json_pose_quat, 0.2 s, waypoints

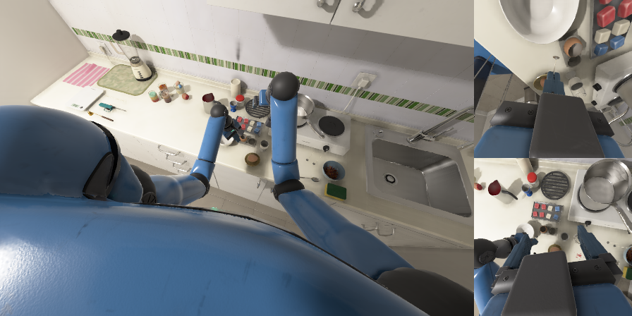R 596 68 362, 53 20 -82, 34 -94 0, 94. L 554 183 113, 14 -32 -94, 82 -49 29, 0. Camera 91 21 836, 43 15 -89, 33 -94 0
{"right": {"position": [0.596, 0.068, 0.362], "rotation": [0.053, -0.940, -0.165, -0.294], "gripper": 0.094}, "left": {"position": [0.554, 0.183, 0.113], "rotation": [0.177, 0.863, 0.473, -0.015], "gripper": 0.000}}

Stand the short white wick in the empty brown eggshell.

{"left": {"position": [0.575, 0.181, 0.116], "rotation": [0.201, 0.811, 0.541, -0.093]}}
